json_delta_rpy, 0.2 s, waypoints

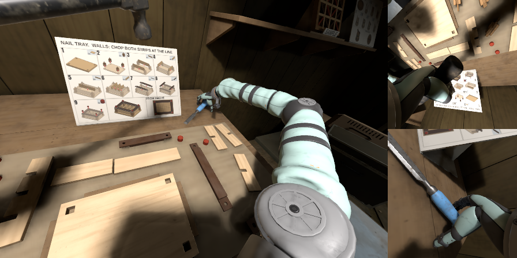R 603 -580 15, 12 -29 -95, 97 24 5, 79, tips 13 -6 104, 18 85 105, 3 87 105. L 476 62 338, 97 -6 -22, 22 52 82, 0, tips 16 -52 82, 17 -31 62, 3 -34 65. Base. Head -42 30. Camera 190 -62 396, 51 -57 -64, -64 -75 16

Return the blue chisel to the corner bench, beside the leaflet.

{"right": {"position": {"x": -0.3, "y": 0.2, "z": 0.4}, "grip": 0.68, "thumb": {"thumb_x": 0.0, "thumb_y": 13.3, "thumb_z": 0.4}, "index": {"index_x": 0.0, "index_y": -13.7, "index_z": 0.4}, "middle": {"middle_x": 0.0, "middle_y": -12.3, "middle_z": -0.1}}, "left": {"position": {"x": -0.6, "y": -0.2, "z": 1.3}, "rotation": {"roll": -2.1, "pitch": 0.3, "yaw": 0.0}, "thumb": {"thumb_x": 5.2, "thumb_y": -13.5, "thumb_z": -16.7}, "index": {"index_x": -0.2, "index_y": 0.8, "index_z": -3.5}, "middle": {"middle_x": 0.1, "middle_y": 2.2, "middle_z": -4.8}}}
